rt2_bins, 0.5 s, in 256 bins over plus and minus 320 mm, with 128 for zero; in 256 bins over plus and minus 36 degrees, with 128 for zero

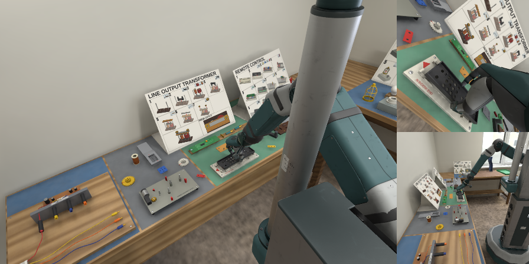R 93 636 39, 20 3 -98, -21 98 -1, 30, tips 15 17 124, 15 78 125, 6 45 63. Base. Camera -307 -45 785, 26 75 -61, 93 -37 -6

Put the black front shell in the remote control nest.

0 125 127 127 130 129 128 215 128 128 128 128 128 128 128 128 128 128 128 128
